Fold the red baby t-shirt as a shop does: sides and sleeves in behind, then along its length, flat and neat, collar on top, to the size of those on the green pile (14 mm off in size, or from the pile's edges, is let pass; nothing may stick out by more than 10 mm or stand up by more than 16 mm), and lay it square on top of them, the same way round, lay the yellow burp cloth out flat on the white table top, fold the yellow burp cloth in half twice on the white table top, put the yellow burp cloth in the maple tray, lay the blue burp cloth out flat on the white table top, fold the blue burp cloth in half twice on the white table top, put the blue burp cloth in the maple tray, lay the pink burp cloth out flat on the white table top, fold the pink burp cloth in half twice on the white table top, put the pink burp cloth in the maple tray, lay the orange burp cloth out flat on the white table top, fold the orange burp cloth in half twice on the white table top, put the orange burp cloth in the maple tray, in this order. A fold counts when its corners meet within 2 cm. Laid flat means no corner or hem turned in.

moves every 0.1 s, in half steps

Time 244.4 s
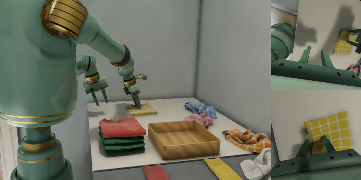C513 R505600575531595508526500404046e484523503 L459588546527595516593470522036e383563563

hold
hold
R501498496502498501500
R502498491
R503498490
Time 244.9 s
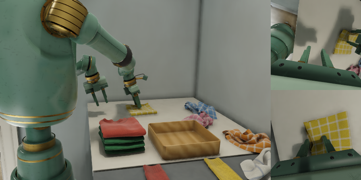C513 R505600574531595509527501404046e486523501 L459588546527595516593470522036e383563563

R502498491
R503500490
R503500490
R503498490
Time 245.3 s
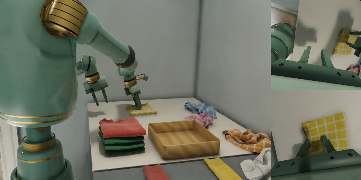C513 R506600572531595509527501404046e489524499 L459588546527595516593470522036e383563563

R502498491
R501498496
hold
hold
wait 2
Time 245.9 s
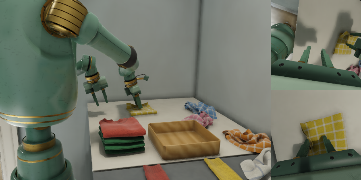C513 R506599571531595509527501404046e490524498 L459588546527595516593470522036e383563563

R499502504498502499488
R498502509498502499476
R495500512
R497500510501500498490
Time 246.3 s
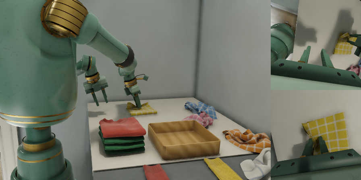C513 R506600573531595508526500404022e487523500 L459588546527595516593470522036e383563563

R497500510
R498500509500500500494
R498498509500500500494
R498498506500500500495
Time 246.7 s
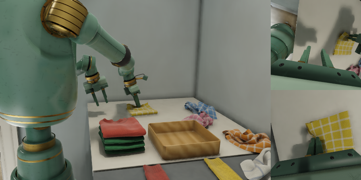C513 R505600575531595508526500404003e484523503 L459588546527595516593470522036e383563563

R499500504
hold
hold
hold
hold
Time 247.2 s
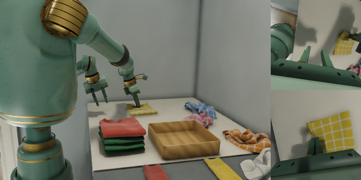C513 R505600576531595508526500404002e482523503 L459588546527595516593470522036e383563563

R502486494498500499500
R502474488496500499500
R506466484494500500500
R507462480493500502500
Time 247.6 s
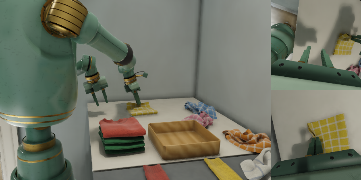C513 R506595574532595506527497404002e487521501 L459588546527595516593470522036e383563563

R508460475492500501500e537478487
R509460474490500502500
R511462468490500502500
R511464462487500502500
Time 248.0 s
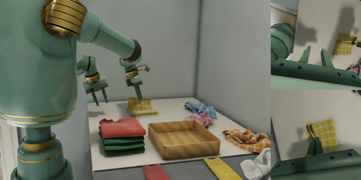C513 R508587568531595501527492404002e496517497 L459588546527595516593470522036e383563563

R513464453487502502500
R513464448487502502500
R514468446485502503500
R513474448485502503500
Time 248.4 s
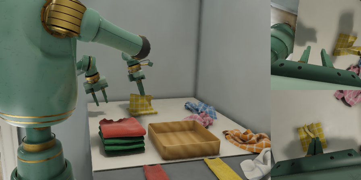C513 R511579557529595492526484405002e504514491 L459588546527595516593470522036e383563563

R513480451486500504500
R513488453489500504500
R511500459492502504500
R508510462495502503500
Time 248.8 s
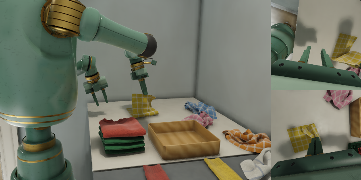C513 R513576548528595485527478406002e509512485 L459588546527595516593470522036e383563563

R509516468
R506518474497502503500
R504512485
R501504496
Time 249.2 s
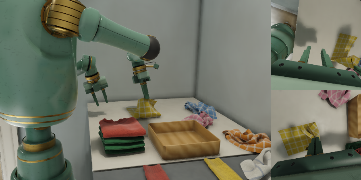C513 R515580542525595483526476406002e511514481 L459588546527595516593470522036e383563563

hold
hold
hold
hold
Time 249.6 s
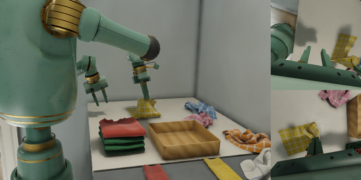C513 R515580541525595482526476406002e512514481 L459588546527595516593470522036e383563563

hold
hold
hold
R497500513501498498500
R494500526503498497500
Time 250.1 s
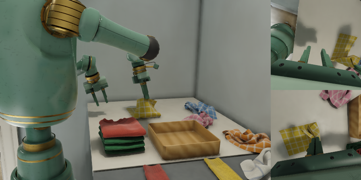C513 R515580543526595483526476407002e511514482 L459588545527595516593470522036e383563563

R490500536505500497500
R489502541505500497500
R489506543507498495500
R488510545507498495500
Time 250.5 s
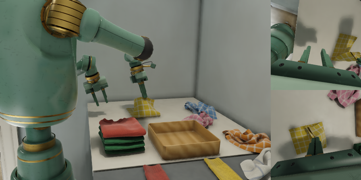C513 R513581553529595487526479406002e506515488 L459588546527595516593470522036e383563563

R488514545508498496500
R487518547511498496500
R487524544513498498500
R485532542513500498500
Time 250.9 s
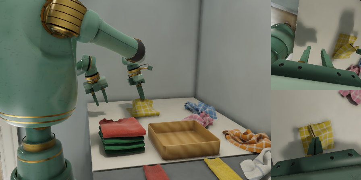C513 R510586563530595494527486405002e498517495 L459588546527595516593470522036e383563563

R487536537513500498500
R490536531513498498500
R491536526514498499500
R493536520516500500500
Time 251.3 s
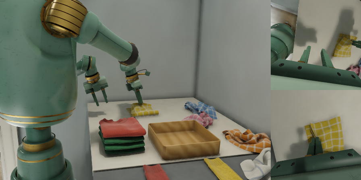C513 R508595569531595503527494404002e492521498 L459588546527595516593470522036e383563563

R494534516514500499500
R498528514511500499522
R497518516
R495504522503500500540
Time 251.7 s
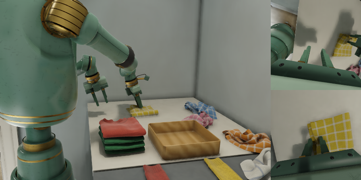C513 R507600573532595508527500404039e488524500 L459588546527595516593470522036e383563563

R496494523503500500522
R496488520504500501500
R497472513506498502500
R499460504507500501500
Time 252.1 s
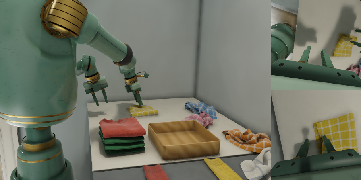C513 R507595577531594512527503404046e486522502 L459588546527595516593470522036e383563563

R500470500
R500490500500500500500
hold
hold
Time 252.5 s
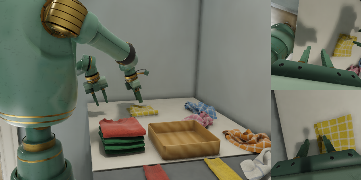C513 R507593577531594513527504404046e489521500 L459588546527595516593470522036e383563563

R491508482497500503490
R483516467495500506500
R485526471495500506500e512510486
R489530485
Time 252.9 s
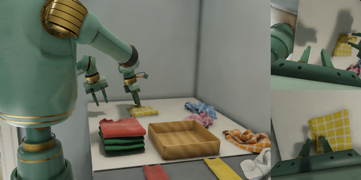C513 R504598572528596510527502404036e491523497 L459588545527595516593470522036e383563563

R493522496
R497514497500500500488
hold
R503500497500500500488
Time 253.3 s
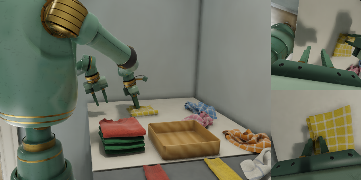C513 R503600571527596510527502404013e490524498 L459588546527595516593470522036e383563563

R501498496
R501498496500500500494
R500500497500500500494
R500500497500500500495
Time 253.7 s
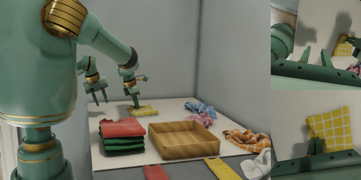C513 R504600571527596510527502404003e491524497 L459588546527595516593470522036e383563563

hold
R498498499
R496496505
R495494509
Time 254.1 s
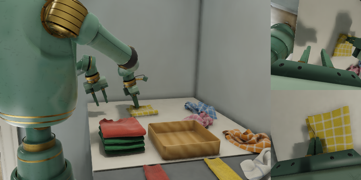C513 R503600571527596510527502404003e491524497 L459588546527595516593470522036e383563563

R494494510
R494496510
R497498510
R496498507
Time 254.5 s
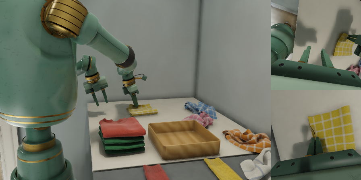C513 R502599573527596510527502404003e488524499 L459588546527595516593470522036e383563563

hold
R499500502
hold
hold
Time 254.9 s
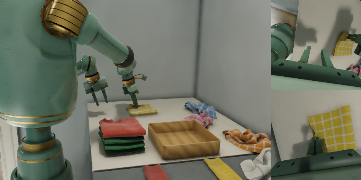C513 R502599574527596510527502404003e487524500 L459588546527595516593470522036e383563563

R496498507501500498516
R496498515501500498530
R497496516
R500490513
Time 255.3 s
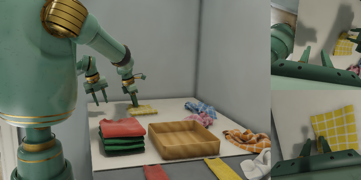C513 R501599576528596510527502404033e484523503 L459588546527595516593470522036e383563563

R505474504
R511460493
R520462480
R522472471
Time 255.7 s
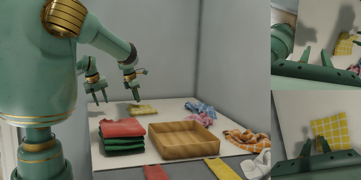C513 R505591574528595510527503404033e490521500 L459588546527595516593470522036e383563563

R515484479
R505494491
hold
hold
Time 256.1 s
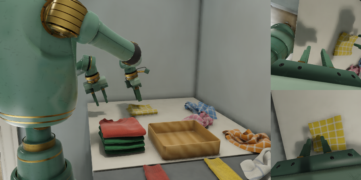C513 R506590572528595510527502404033e494520497 L459588546527595516593470522036e383563563

R485500496499500504496
R472502490496500507491
R469504487495500509500
R469504487495500512500
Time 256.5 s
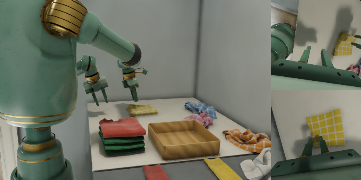C513 R500591570522597508527502404024e495521496 L459588546527595516593470522036e383563563

R469508487494500513500
R473512488494500513493
R478518492495500509500
R481526494
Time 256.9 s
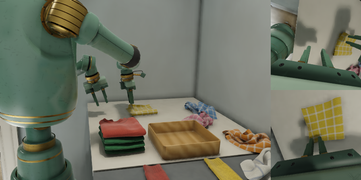C513 R495593568515599504527500404017e493523496 L459588546527595516593470522036e383563563

R486532498499500502500
R490532499
R496528499
R498522499
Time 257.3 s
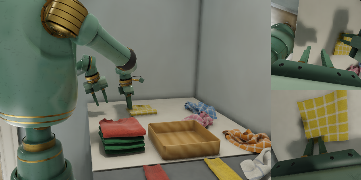C513 R493601568514599504527500404017e490526497 L459588546527595516593470522036e383563563

R498512499
R500504500
R500502500
R498498499
R501480498e514488496
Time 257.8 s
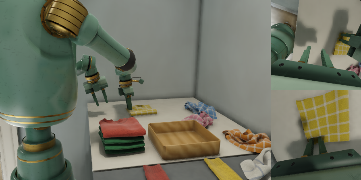C513 R493602568514599504527500404017e489527497 L459588546527595516593470522036e383563563

R507460495500500500510e529478490
R516448487
R527450478500500500520
R540462471
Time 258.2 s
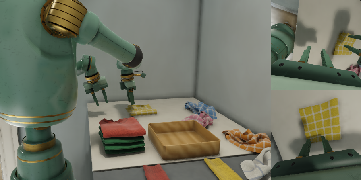C513 R496592566515599505527500404037e497522493 L459588546527595516593470522036e383563563

R546480471
R530490480
hold
hold
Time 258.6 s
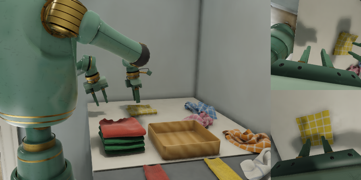C513 R503589561514599504527500404037e502521488 L459588546527595516593470522036e383563563

R500500500
R503500497
R510500485500500506500
R519500471501500508500
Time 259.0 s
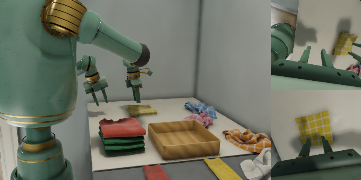C513 R503589561514599504527500404037e504521487 L459588546527595516593470522036e383563563

R525502464501500511500
R527506462501498514508
R524512465501498514500
R520518470501498511500
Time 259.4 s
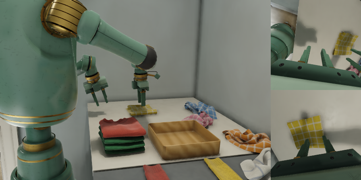C513 R509591552503600505527504404045e509523478 L459588546527595516593470522036e383563563

R513526475
R507528482
R503518490
R500506497
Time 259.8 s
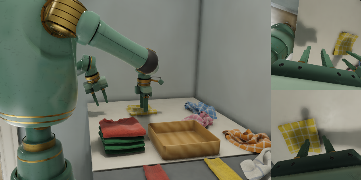C513 R512596548501600506528505404045e509525475 L459588546527595516593470522036e383563563

hold
hold
hold
R500502500
R498512499
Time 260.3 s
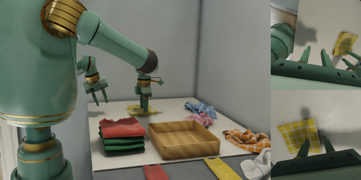C513 R512597548501600506528505404045e509526475 L459588546527595516593470522036e383563563

R497522497
R497526497
R498526499
R498518499
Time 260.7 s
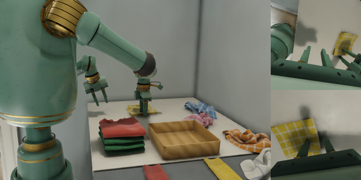C513 R511603548501600505528505404045e507528475 L459588546527595516593470522036e383563563

R500508500
R500506500
R498504499
hold
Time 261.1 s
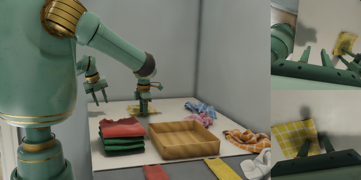C513 R511603548501600506528505404045e507529475 L459588545527595516593470522036e383563563

R500504500500500500495
R499504502
R499504502500500500496
R497504503
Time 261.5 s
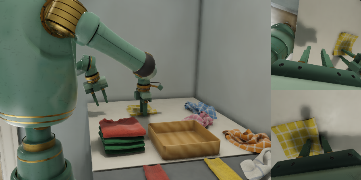C513 R511603548501600507528506404036e507529475 L459588546527595516593470522036e383563563

R497504503498500499495
R499504504
R497504503499500502496
R497502503
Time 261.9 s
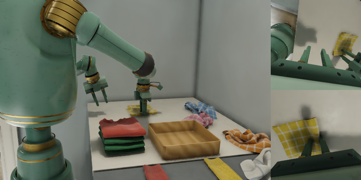C513 R511603550500600506528506404026e506529476 L459588546527595516593470522036e383563563

R497504503498500499496
R499504504
R499504504500500500495
R498502506
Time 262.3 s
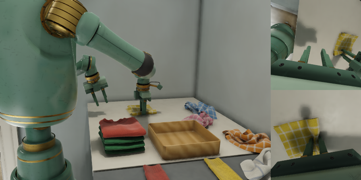C513 R510603551501600506528506404018e506528477 L459588545527595516593470522036e383563563

R496504505500500500495
R497504503
R497504503498500499495
R498504506
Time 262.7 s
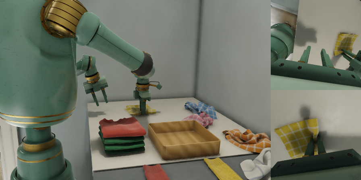C513 R510602552501600506528506404012e505528479 L459588545527595516593470522036e383563563

R499504504500500500495
R497502503
R497504503500500500495
R497504503500500500495
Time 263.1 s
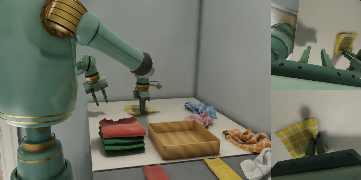C513 R510602552501600506528506404009e505528479 L459588545527595516593470522036e383563563

R499502502500500500495
hold
hold
R498504499
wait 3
R500490497500502500500
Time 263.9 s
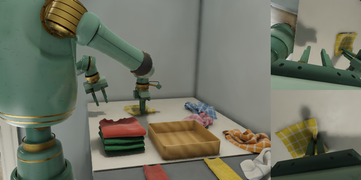C513 R510602553501600507528506404009e505528479 L459588545527595516593470522036e383563563

R501478496500504500500
R502468494502504501500
R502462494502504501500
R504460493502504501500
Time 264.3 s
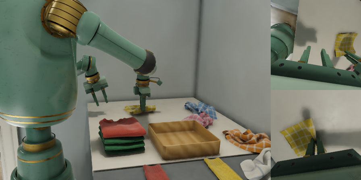C513 R510596552501600508525507403009e508526477 L459588546527595516593470522036e383563563

R506460490502506501500
R506460487503506503500
R506460487503506503500
R509458484502506501500
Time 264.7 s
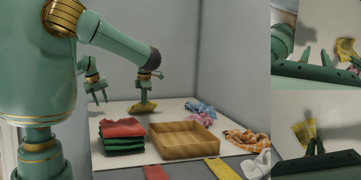C513 R511588549500600510521509403009e512523472 L459588546527595516593470522036e383563563

R511456478500504503500
R513456472500504503500
R514456468502504501500
R517456462503504503500
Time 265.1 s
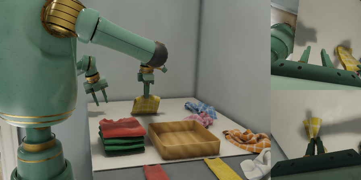C513 R514578543500599511517511402009e518518465 L459588546527595516593470522036e383563563

R519454459503506503500
R520456454502506501500
R520462451500504503500
R522466453500504503500
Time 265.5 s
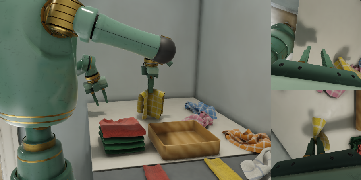C513 R519568533499599514513514402009e522513453 L459588546527595516593470522036e383563563

R522470456502506501500
R523474454502506501500
R523476451
R524478450500504500500
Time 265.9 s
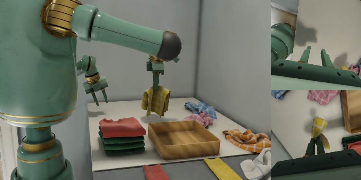C513 R524562523499599515509515402009e524509442 L459588546527595516593470522036e383563563

R525480448500506500500
R527482447499506502500
R524486447499504502500
R524488447498504499500
